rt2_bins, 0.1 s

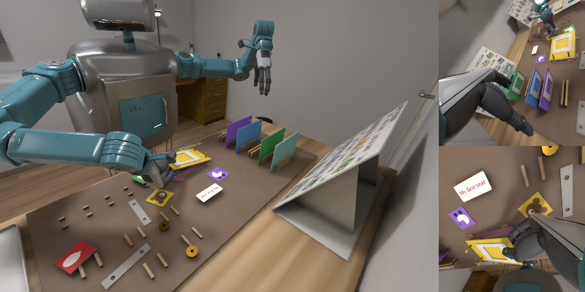R 495 -94 859, -43 87 -23, 2 -24 -97, 12, tips 15 33 124, 21 60 125, 4 60 125. L 495 327 1030, 0 0 -100, -76 65 0, 96, tips 15 12 123, 21 -106 124, 4 -106 125. Base. Camera 934 -351 1230, -59 62 -52, 71 70 4

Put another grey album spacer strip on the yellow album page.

0 128 128 126 115 128 129 224 128 128 128 128 128 128 128 128 128 128 128 128 128 128 128 0 128 128 128 128 128 128 128 128 128 128 128 128
